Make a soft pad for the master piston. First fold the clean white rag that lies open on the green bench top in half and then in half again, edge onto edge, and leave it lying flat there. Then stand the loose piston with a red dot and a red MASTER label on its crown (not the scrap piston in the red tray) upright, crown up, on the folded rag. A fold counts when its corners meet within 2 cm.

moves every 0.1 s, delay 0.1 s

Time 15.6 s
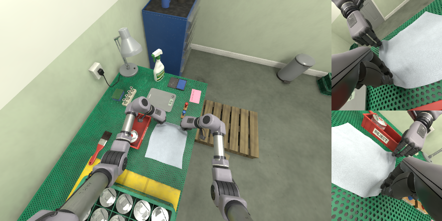C564 R533691312500600502406499534000t514541625i521551626m505550626r489540560l473538554e561644227 L491691324501600501402501520000t515459626i521446627m505453625r489460561l473462555e446636256 E506563

Rl500501498 Ll500499498
Rr500501498 Lr500499497l500499498
Rl500501499 Ll500499498
Rr500502499 Lr500499498
Rl500501499 Ll500499499
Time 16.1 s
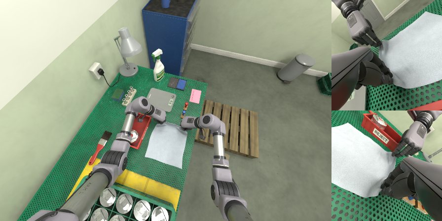C564 R533691312500600501406499534000t514541625i521551626m505549626r488542556l472539552e561644228 L491691324501600501402501520000t515459626i521446627m505453625r488458557l473461552e446636256 E506563

Lr500499499l500499499
R500497497501500500500 L499497497501500499500
R498492492503500500500 L498492491502500499500
R496485484505500500500 L495487484504500498500
R494480476506500499500 L493481478506500497500
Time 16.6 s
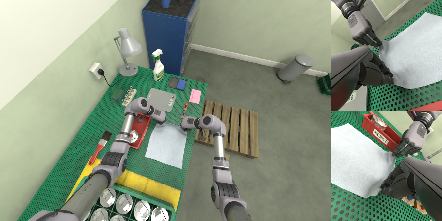C564 R532689310500600504406499534000t514541625i521551626m505549626r488543556l472540551e561645225 L491689322502600503402502520000t515459626i521446627m505453625r488457556l472460551e445638254 E506563

R492476471508500499500 L492477472508500497500i498525488
R490476466509499499500 L491477467509500496500
R490480463511499499500 L490482464510500495500
R488488460513499498500 L489490462511501495500
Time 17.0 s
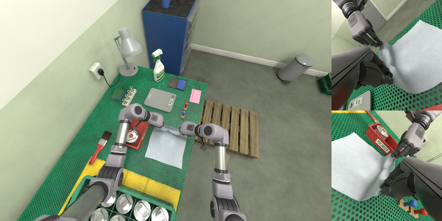C564 R529680299501599515406496533000t514541625i521551626m505549626r488543556l472540551e559649211 L488680312507599514402504520000t515459626i521446627m505453624r488457556l472460551e440645239 E506563

R488497458514500498500 L488497460512501494500
R488505457514500498500 L488505459513501494500
R488513458513499498500 L489512460513501495500
R489520461512499497500 L490519463511500496500m500517489
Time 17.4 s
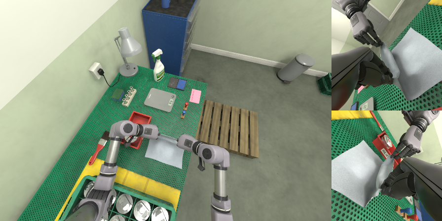C564 R525677283504594534405492532000t514541625i521551626m505549626r488543556l472540551e554649185 L483678296515594531403508522000t515459626i521446627m505453624r488457556l472460551e431649217 E506563

R490525464511500497500 L490523465510500496500
R490528465510500498500 L490527466510500497500
R491528467509500498500 L490527468509500497500
R493526471507500498500 L492525472507500498500
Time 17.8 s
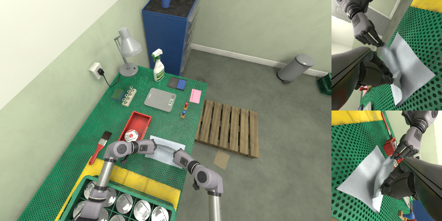C564 R520687268506587549405491529000t514542625i521551626m505549626r488543556l472540551e544642162 L479687282520587545403509524000t516459626i521446627m505454624r488457556l472460551e424647194 E506563

R494522478505500498500 L494521479505500499500
R496515486 L496516487
R497509492 L498510492501500499500
R499504497
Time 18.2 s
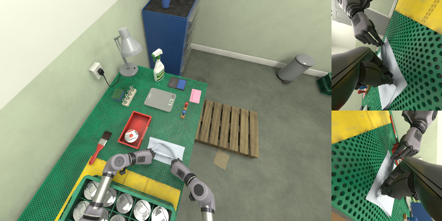C564 R518695258508583555405491529000t514541625i521551626m505549626r488543556l472540551e538636152 L477695272521583551404510525000t516459626i521446627m505454624r488457556l472460551e422643183 E506563

hold
hold
hold
hold
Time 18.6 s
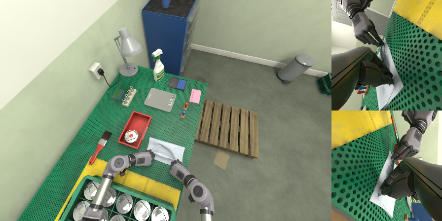C564 R518697258508583555405491529000t514541625i521551626m505549626r488543556l472540551e538635151 L476696271522583552404510525000t516459626i521446627m505454624r488457556l472460551e422643182 E506563

hold
R500500500501500500500
hold
hold
hold
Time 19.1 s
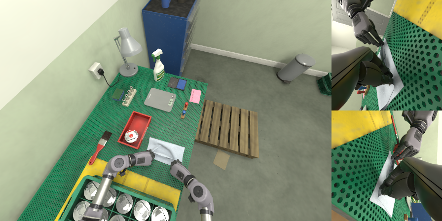C564 R518697258508583556405490529000t514542625i521551626m505549626r488543556l472540551e537635151 L476696271522583552404510525000t516459626i521446627m505454624r488457556l472460551e422643182 E506563

hold
Rt507539478i498479490m500482488 L499500500t505458477i498524489m500516490
R501500500t504526487i499488494m500490493r500499503l500499503 L498500500t503471486i499515493m500507494r500501503l500501502
R503500499t502505497i500502499m500504498r500497506l501498506 L497500501t500494496i500501497m500493499r500501506l501502505
R504500499t501492499i501508499m500511499r500498506l500499506 L496500501t499508499i501491500m500486501r500502509l501503506
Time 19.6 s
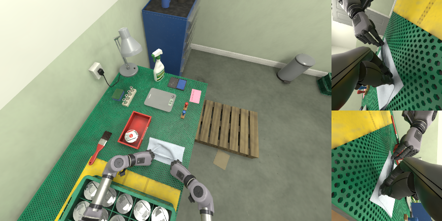C564 R518697257508583556405490529000t514542625i521552626m505550625r488543557l472539552e538635151 L476696272522583552404510525000t516459626i521445627m505453624r488458557l472461552e422643182 E506563

R505500498t501490500i501510500m500511500r500498507l500499505 L495500502t499510499i501493499m500485502r500502507l500502506
R505498499t501488500i501509499m500510501r500499505l500500504 L495498502t499511499i501494499m500488502r500501505l500500504
R504487502498500501500t500494501i500504500m500503501 L498487503498500500500t500505500i500499500m500496501
R501477506495499503500t500499500l500500501 L503477505495501500500t500501500m500501500
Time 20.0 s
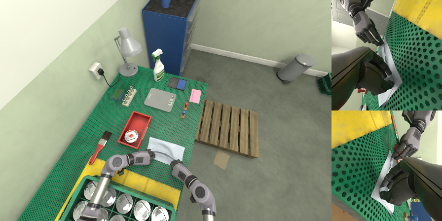C564 R520696257508583556405490529015t515532624i522562625m505562625r489540565l473538559e540635150 L474696272522583551404510525015t515468624i522438625m505437625r489460566l473463559e420643183 E506563

R496480514491498506500i500498500 L509481509490502500500
R493492520487498508500t500502500i500499500m500499500 L514492511485502500500i500501500
R492498523486498509500 L517497512483502500500
R492500522486498509500 L518500511483502500500
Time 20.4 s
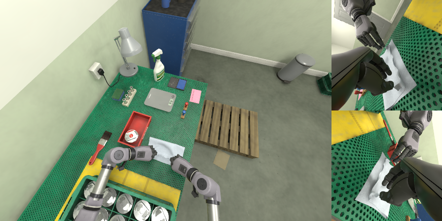C564 R518690262500590543405486528014t515532624i522561625m505561625r489540566l473538559e544640157 L478690275523590537404514525014t515468624i522439626m505439625r489460566l473462559e421645190 E506563

R494510517489498507500 L514511508487502500500
R495520511492499505500 L509520505491501500500
R498520503495499503500 L503519501495501500500
R501512498 L498512498498500500500
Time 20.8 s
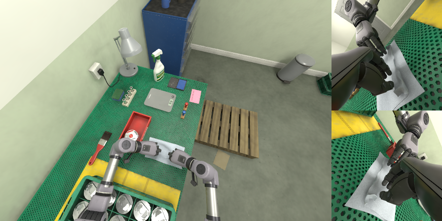C564 R515695268491595530406482529013t515533624i522561625m505561625r489540566l473538559e546646171 L483695278523595521405518524014t515468624i522439626m505439625r489460566l473462559e429649201 E506563

R505504492 L491505496
R509501485 L485502493
R512500480 L479500490
R514501477 L476500488
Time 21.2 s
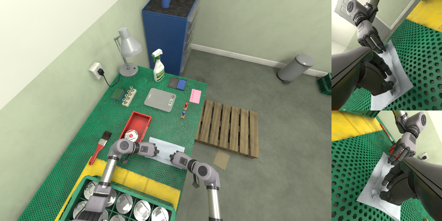C564 R518697264490595529406481528013t515533624i522561625m505561625r489540566l473538559e549646169 L479697276524595520405519524014t515467624i522439626m505439625r489460566l473462559e426648201 E506563

R515500476 L474500488
R516500475 L473500488
R517500473 L472500488
R517499474 L473499488
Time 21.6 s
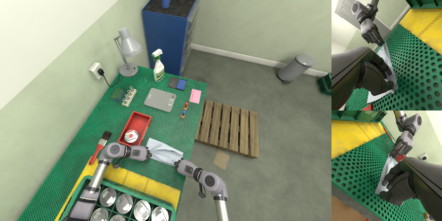C564 R524697254490595529406481528013t515533624i522561625m505561625r489540566l473538559e557642160 L468697270524595520405519524013t515467624i522439626m505439625r489460566l473462559e415645196 E506563

R514489483 L480489493
R511476493 L487476500
R510464498 L490463505
R511456498 L489456505
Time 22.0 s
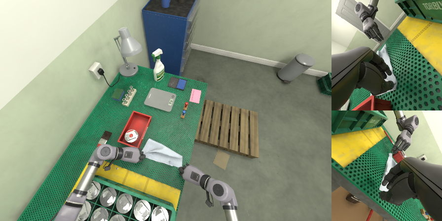C564 R530690248490595529406481528013t515533624i522561625m505561625r489540566l473538559e567637153 L460690268524595520405519524013t515467624i522439626m505439625r489460566l473462559e405640194 E506563

R510456497 L490456503
R509459497 L491459502
R506469498 L494469502
R503481499 L497481501
